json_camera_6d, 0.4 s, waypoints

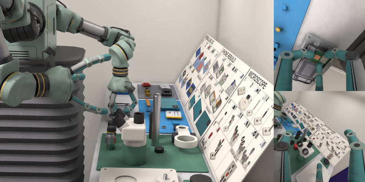R -108 -24 1212, 80 -6 60, 60 19 -78, 142, tips 0 -82 147, 71 41 147, -71 41 147. L -68 85 1769, -3 97 26, -49 21 -85, 29, tips 0 23 132, 20 -11 133, -19 -11 132. Base. Camera 1313, 3 -97 -25
{"right": {"position": [-0.108, -0.024, 1.212], "rotation": [0.070, -0.980, -0.187, 0.595, 0.192, -0.780], "gripper": 0.142, "thumb": [0.000, -0.082, 0.147], "index": [0.071, 0.041, 0.147], "middle": [-0.071, 0.041, 0.147]}, "left": {"position": [-0.068, 0.085, 1.769], "rotation": [0.870, 0.153, -0.468, -0.491, 0.207, -0.846], "gripper": 0.029, "thumb": [0.000, 0.023, 0.132], "index": [0.020, -0.011, 0.133], "middle": [-0.019, -0.011, 0.132]}, "base": [0.000, 0.000, 0.000]}

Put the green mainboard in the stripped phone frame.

{"right": {"position": [-0.108, -0.024, 1.212], "rotation": [0.070, -0.980, -0.186, 0.595, 0.190, -0.781], "gripper": 0.142, "thumb": [0.000, -0.082, 0.147], "index": [0.071, 0.041, 0.147], "middle": [-0.071, 0.041, 0.147]}, "left": {"position": [-0.068, 0.085, 1.772], "rotation": [0.870, 0.153, -0.468, -0.491, 0.207, -0.846], "gripper": 0.032, "thumb": [0.000, 0.023, 0.133], "index": [0.021, -0.011, 0.133], "middle": [-0.022, -0.012, 0.134]}, "base": [0.000, 0.000, 0.000]}
